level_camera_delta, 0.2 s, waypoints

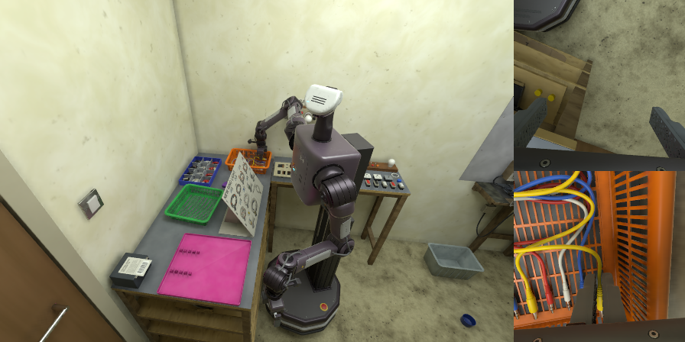R 36 983 1510, 1 99 16, 16 -16 97, 6. L 66 977 427, 0 100 0, 19 0 -98, 110. Base. Camera 1818, 0 59 81, 100 0 0

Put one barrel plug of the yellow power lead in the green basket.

R499468491505500503494 L500500500 B500500500
